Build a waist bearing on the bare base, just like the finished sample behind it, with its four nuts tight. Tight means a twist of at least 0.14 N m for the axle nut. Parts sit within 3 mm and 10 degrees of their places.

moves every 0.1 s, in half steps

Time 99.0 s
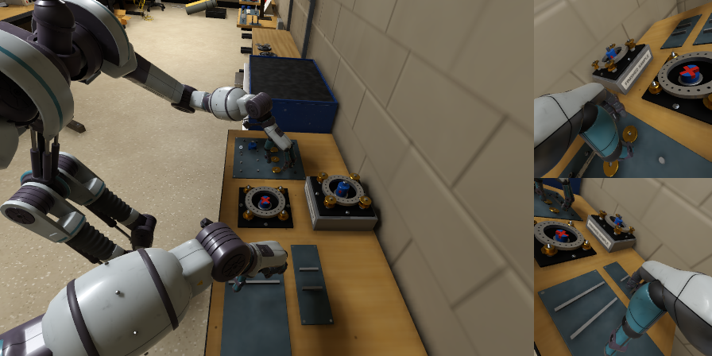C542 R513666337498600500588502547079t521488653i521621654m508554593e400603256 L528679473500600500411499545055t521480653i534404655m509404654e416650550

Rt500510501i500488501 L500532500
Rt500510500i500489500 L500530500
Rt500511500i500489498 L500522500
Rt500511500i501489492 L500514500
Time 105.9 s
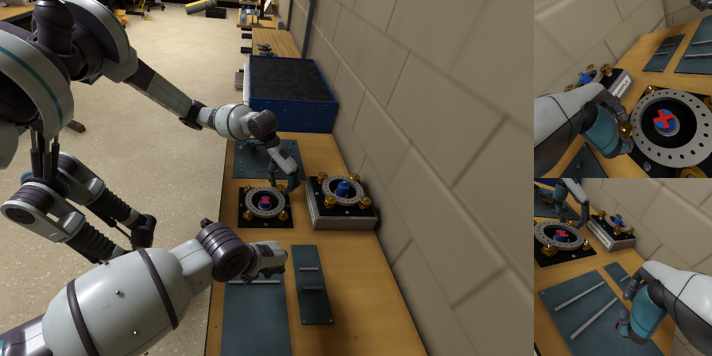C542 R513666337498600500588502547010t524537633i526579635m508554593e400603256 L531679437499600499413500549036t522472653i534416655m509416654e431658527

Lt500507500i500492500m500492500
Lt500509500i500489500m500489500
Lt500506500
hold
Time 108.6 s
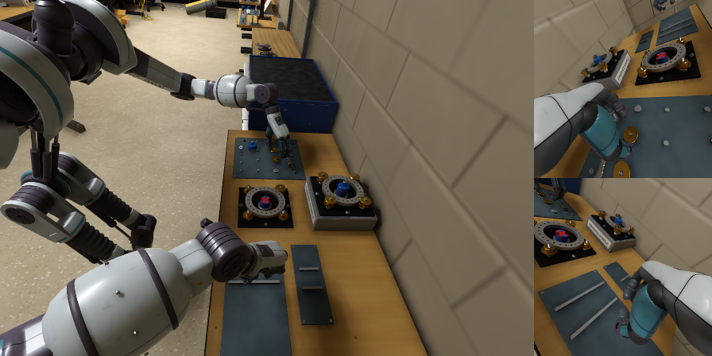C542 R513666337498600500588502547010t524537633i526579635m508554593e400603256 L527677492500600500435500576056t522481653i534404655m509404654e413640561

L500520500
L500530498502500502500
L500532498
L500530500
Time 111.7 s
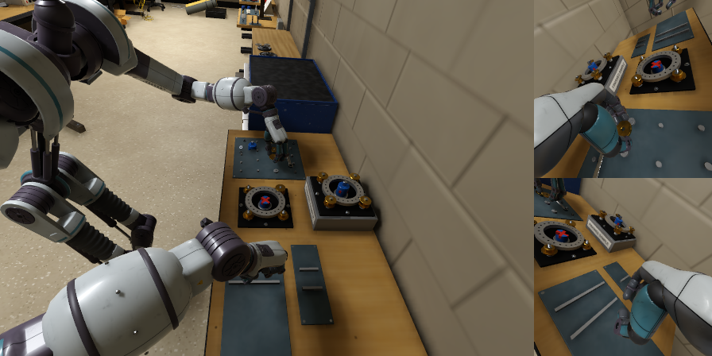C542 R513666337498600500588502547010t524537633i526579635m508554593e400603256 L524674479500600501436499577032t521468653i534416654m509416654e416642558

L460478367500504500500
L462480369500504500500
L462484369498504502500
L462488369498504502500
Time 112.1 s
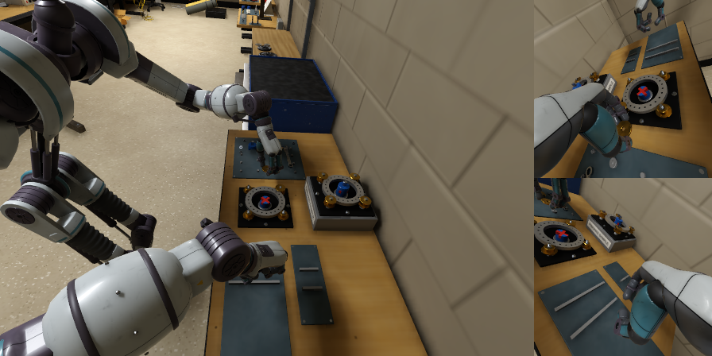C542 R513666337498600500588502547010t524537633i526579635m508554593e400603256 L516670451499600501438499578032t521468653i534416654m509416654e424648547

L460490369500504500500
L460490369500504500500
L460492367500504500500
L461498373498504500500
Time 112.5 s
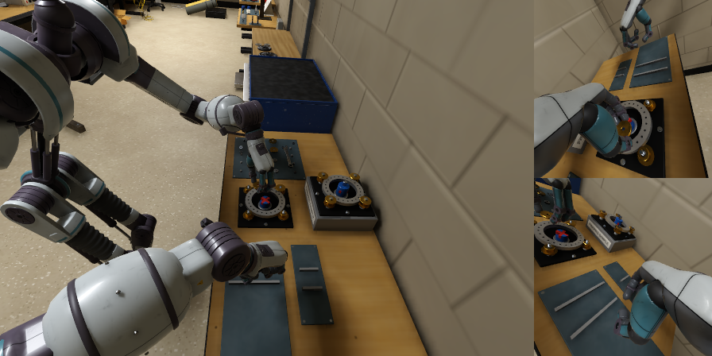C542 R513666337498600500588502547010t524537633i526579635m508554593e400603256 L508668424499600501440498580032t521468653i534416654m509416654e433655530

L465504382498504500500
L473512408
L483520443500502500500
L491526475
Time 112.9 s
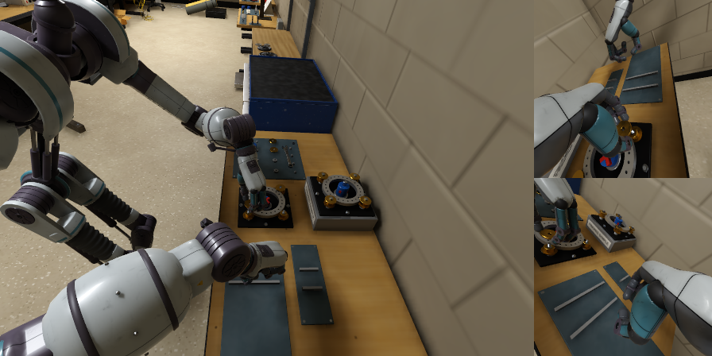C542 R513666337498600500588502547010t524537633i526579635m508554593e400603256 L502671405499600501441498581032t521468653i534416654m509416654e437659517

L496524492
L500516498
hold
hold
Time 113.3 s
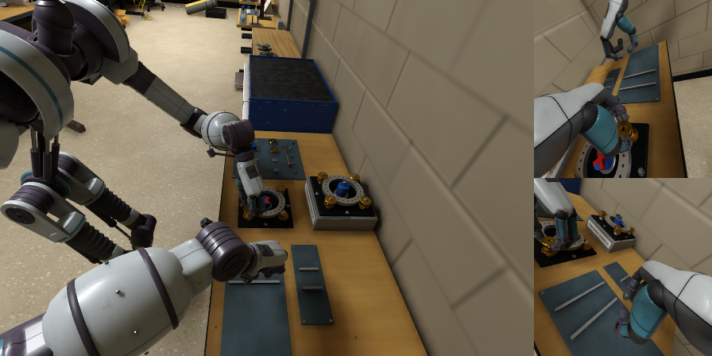C542 R513666337498600500588502547010t524537633i526579635m508554593e400603256 L502674404499600501442499581032t521468653i534416654m509416654e435661516

hold
hold
L498502504500500498500
L498504506498500496500
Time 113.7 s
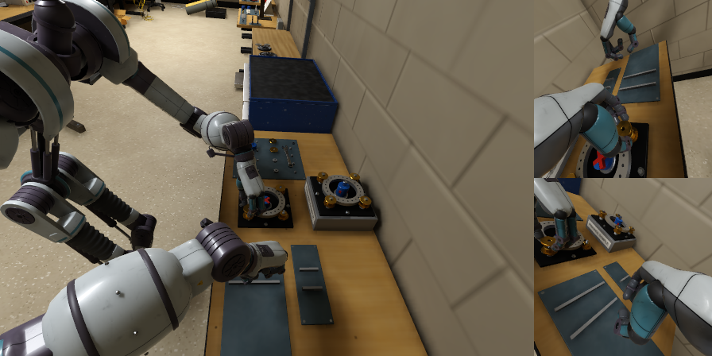C542 R513666337498600500588502547010t524537633i526579635m508554593e400603256 L502674404500600501442499581032t521468653i534416654m509416654e435661516

L498506504
L500508500
L500510500
L500512500
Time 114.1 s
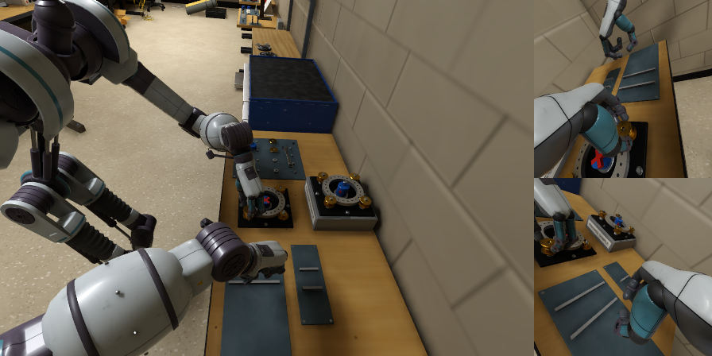C542 R513666337498600500588502547010t524537633i526579635m508554593e400603256 L501676404501600500442500581032t521468653i534416654m509416654e433662517

L500512500
L500512500
L500510500
L500508500
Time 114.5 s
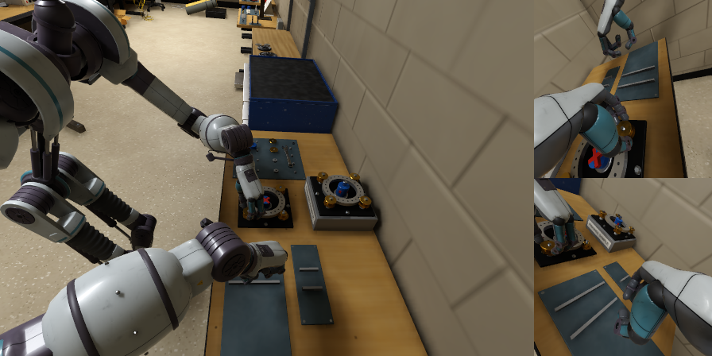C542 R513666337498600500588502547010t524537633i526579635m508554593e400603256 L501678404501600500442500581032t521468653i534416654m509416654e432662517

hold
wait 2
Lt500495499i499503499m500502499
Lt500501500i500501500m500501500
Li500499500m500499500
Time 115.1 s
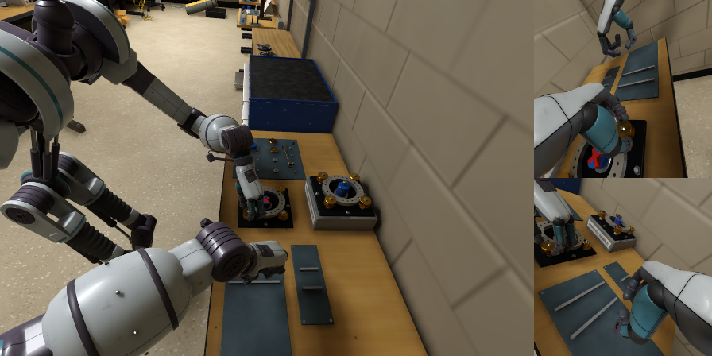C542 R513666337498600500588502547010t524537633i526579635m508554593e400603256 L501679404501600500442500581034t521470653i534416654m509415654e432662517

hold
Lt500501500i500499500m500498500
Li500498500
Lt500505500i500494500m500495500
Lt500509500i500491500m500492500
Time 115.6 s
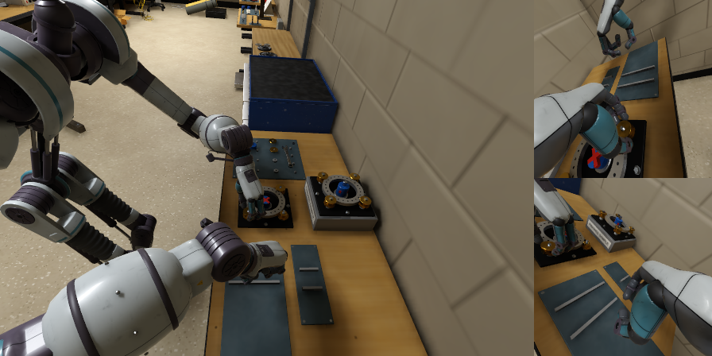C542 R513666337498600500588502547010t524537633i526579635m508554593e400603256 L501679404501600500442500581038t521471653i534413654m509413654e432662517

Lt500509500i500492500m500491500
Li500495500
hold
hold
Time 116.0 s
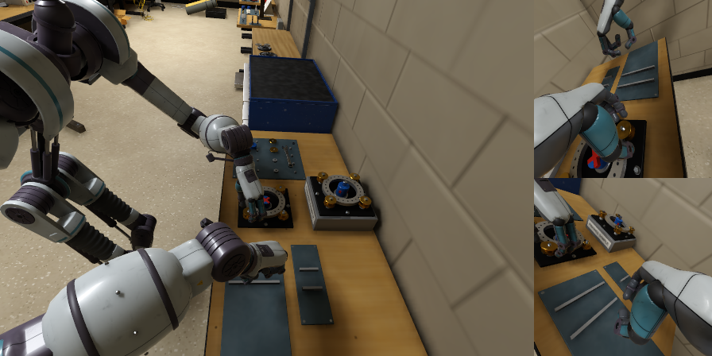C542 R513666337498600500588502547010t524537633i526579635m508554593e400603256 L501679404501600500442500581055t521480653i534405654m509404654e432662517

L500492500
L500480500
L501464514500498500500
L500452540500494500500
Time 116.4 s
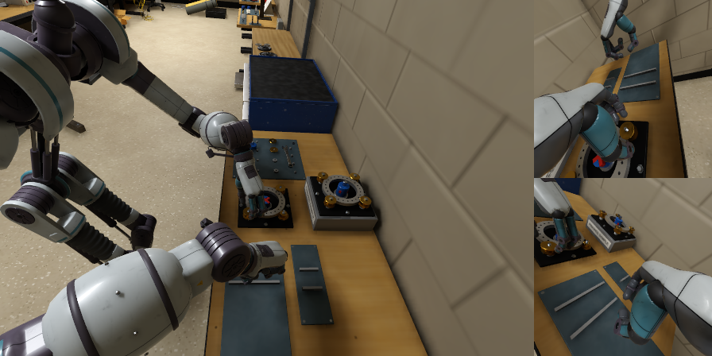C542 R513666337498600500588502547010t524537633i526579635m508554593e400603256 L501674406501600500441500581055t521480653i534405654m509404654e433661518

L500450574500490500500
L500464606500488500500
L500480626500484502500
L498488632500484502500
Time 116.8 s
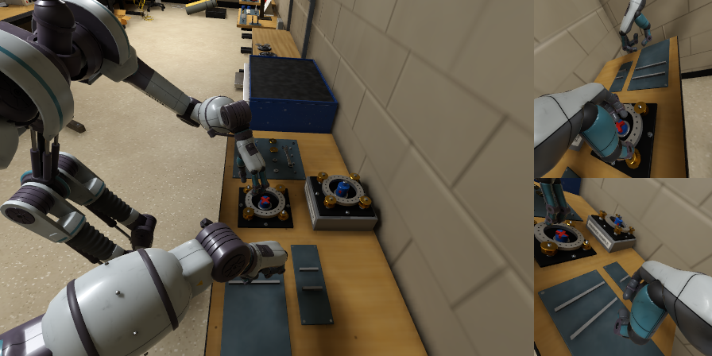C542 R513666337498600500588502547010t524537633i526579635m508554593e400602256 L501667428501600500433501574055t521480653i534404654m509404654e428657532

L498492632502484502500
L500494632502484500500
L500494630500482500500
L500496632500482502500
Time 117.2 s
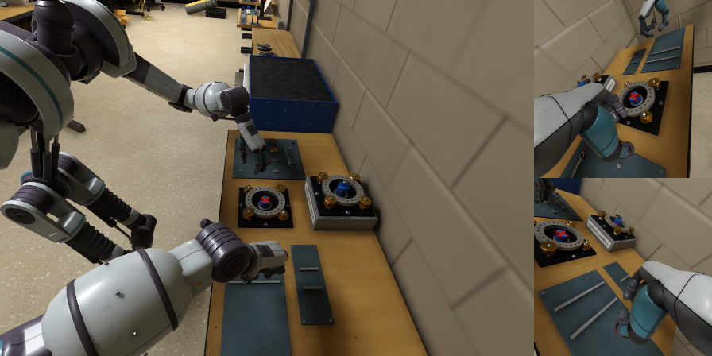C542 R513666337498600500588502547010t524537633i526579635m508554593e400602256 L501665455501600500425501566055t521480653i534404654m509404654e413650552

L498498632502484502500
L498500632502484502500
L500502632502484500500
L500502632500482500500
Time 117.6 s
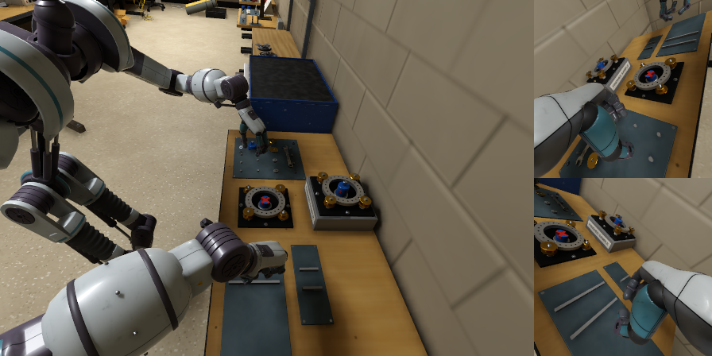C542 R513666337498600500588502547010t524537633i526579635m508554593e400602256 L501665483500600500418500557055t521480653i534404654m509404654e398639568

L498504630500482500500
L498508628502484502500
L501516614502486502500
L501522588500488500500
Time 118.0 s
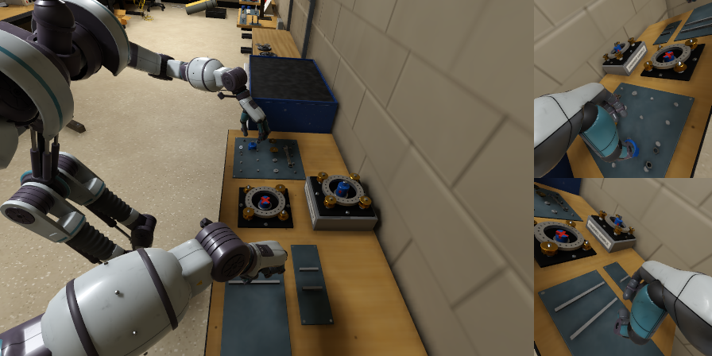C542 R513666337498600500588502547010t524537633i526579635m508554593e400602256 L500667508499600500412500547055t521480653i534404654m509404654e384625580

L501526556500492500500
L500524526
L500520506
hold
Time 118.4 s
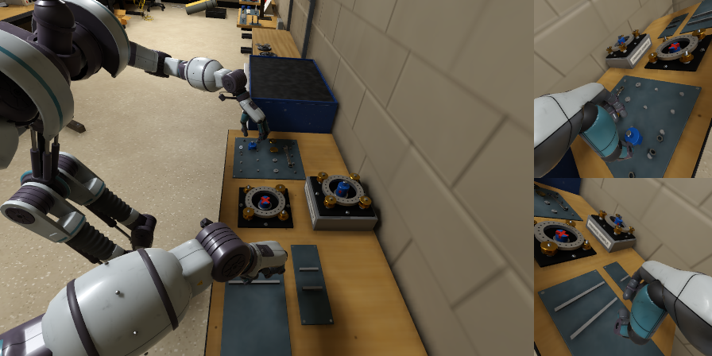C542 R513666337498600500589502547010t524537633i526579635m508554593e400602256 L500672513499600500411500545055t521480653i534404654m509404654e379622582

hold
hold
L500500500
L500506500
L500518500
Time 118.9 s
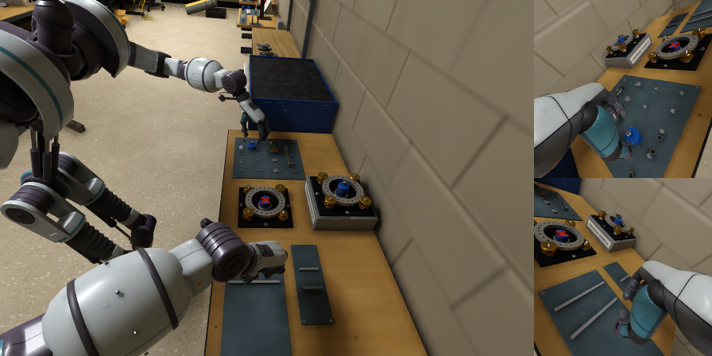C542 R513666337498600500588502547010t524537633i526579635m508554593e400603256 L500673513500600500411499545055t521480653i534404654m509404654e379623581

L500530500
L500540500
L500540500
L500532500
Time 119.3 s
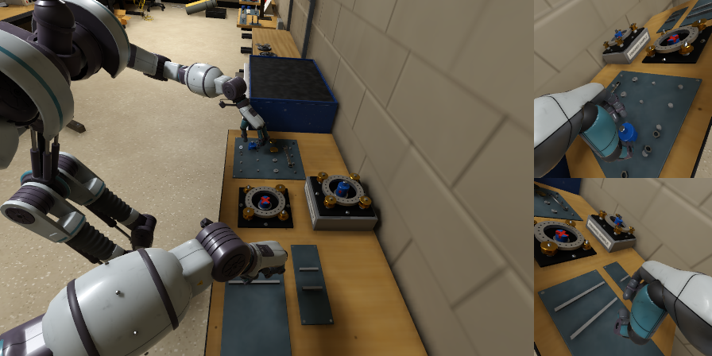C542 R513666337498600500588502547010t524537633i526579635m508554593e400603256 L500680513499600500411499545055t521480653i534404654m509404654e378626580

L502522500
L500514500
L500508500
hold
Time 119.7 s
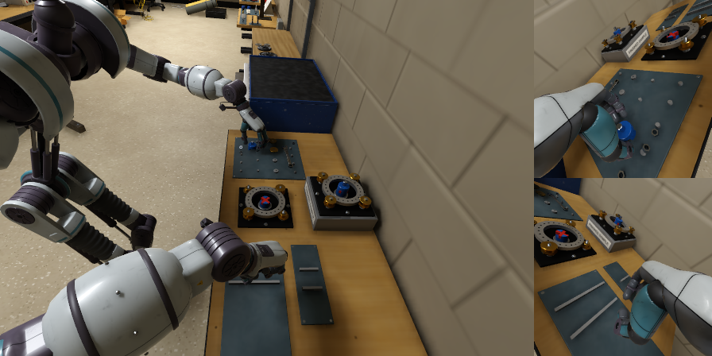C542 R513666337498600500588502547010t524537633i526579635m508554593e400603256 L500683513499600500411499545055t521480653i534404654m509404654e378627579

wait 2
Lt500495500i500503500m500503500
Lt500493500i500505500m500504500
Lm500504500
Lt500496500i500505500m500504500
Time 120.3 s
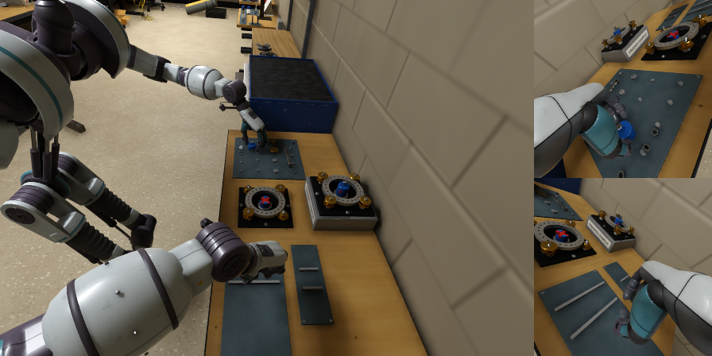C542 R513666337498600500588502547010t524537633i526579635m508554593e400603256 L500683513499600500411499545045t521474653i534409654m509408654e378627579

Lt500497500i500504500m500504500
Lt500497500i500504500m500504500
Lt500497500i500504500m500504500
Lt500496500i500504500m500504500
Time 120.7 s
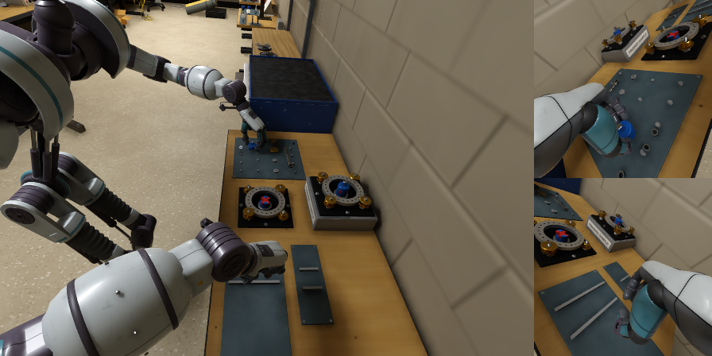C542 R513666337498600500588502547010t524537633i526579635m508554593e400603256 L500683513499600500411499545037t521471653i534414654m509413654e378627579

Lt500496500i500504500m500504500
Lt500501500i499500500m500504500
Lm500504500
Lt500497500i500501500m500499500
Lt501491499i500504500m500500499
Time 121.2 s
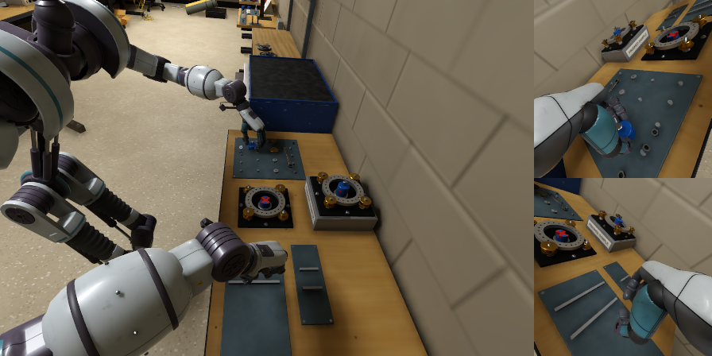C542 R513666337498600500588502547010t524537633i526579635m508554593e400603256 L500683513499600500411499545035t521471653i534415655m509415654e378627579

Li500504499
L500494500t501494498m500502499
L500480500t501494499i499504499m500503500
L503460486500498498500t501493498i499505499
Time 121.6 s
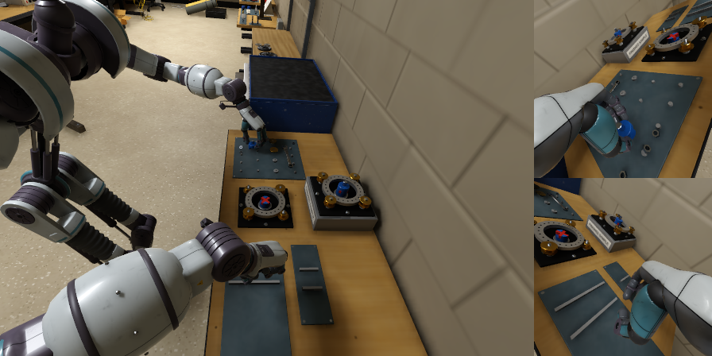C542 R513666337498600500588502547010t524537633i526579635m508554593e400603256 L500680513500600500411499545033t521469653i534415655m509415654e378627580

L506446462500494500500
L513446425500490500500t501491498i499506499m500503499
L519458391502484500500t501490499m500504499
L522472369502482500500t501489498i499507498
